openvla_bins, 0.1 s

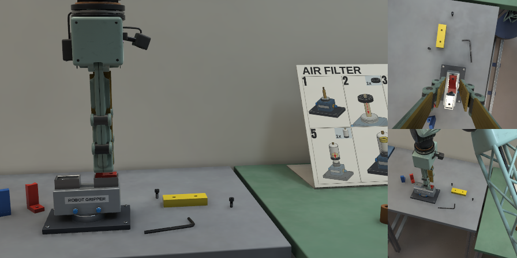R -162 47 843, 0 98 20, 13 19 -97, 40. Camera 336, 0 -98 -20

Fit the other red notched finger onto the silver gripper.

117 117 130 128 140 131 57
